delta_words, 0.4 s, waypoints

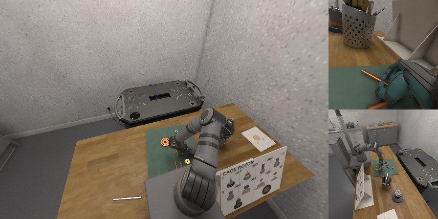R 208 808 366, 27 90 34, 83 -4 -55, 0, tips 15 30 89, 16 46 91, 5 36 57. Base. Camera 818, 0 71 71, 100 0 0

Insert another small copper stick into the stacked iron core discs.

R up 20 away 1 tipaway 0t500504498i501495497m500500496 B501500500
